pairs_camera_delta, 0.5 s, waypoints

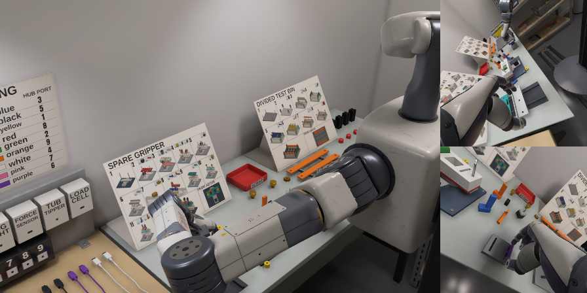R 372 220 1652, 0 87 50, -69 -36 63, 20, tips 15 21 124, 15 70 126, 6 44 74, -10 40 66, -22 39 60. L -45 283 1297, 0 87 49, -66 37 -65, 65, tips 15 -7 125, 24 -87 126, 7 -86 126, -10 -40 66, -21 -39 59. Base. Camera 1059, 0 -87 -50

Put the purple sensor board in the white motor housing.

R: position x=+0 y=-6 z=-4 grip=-17 thumb thumb_x=+1 thumb_y=+17 thumb_z=-4 index index_x=+2 index_y=-17 index_z=-5 middle middle_x=+0 middle_y=+0 middle_z=-5 ring ring_x=+0 ring_y=+0 ring_z=-4 little little_x=+1 little_y=+1 little_z=-4 | L: grip=-1 thumb thumb_x=+0 thumb_y=+0 thumb_z=+0 index index_x=+0 index_y=+0 index_z=+0 middle middle_x=+0 middle_y=+0 middle_z=+0 ring ring_x=+0 ring_y=+0 ring_z=+0 little little_x=+0 little_y=+0 little_z=-1 | base forward=+0 left=+0 turn_left=+0.0
